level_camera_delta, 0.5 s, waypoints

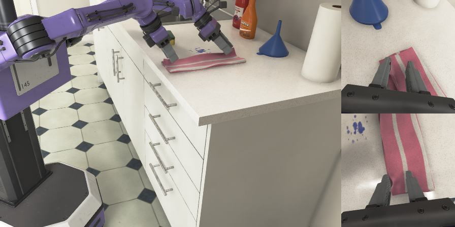R 14 414 1020, 49 85 19, 37 0 -93, 34. L 226 414 1107, 71 68 -16, -21 0 -98, 34. Camera 1360, 2 54 84, 100 -3 0

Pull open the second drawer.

R465469484517513500504 L499453515503495509512
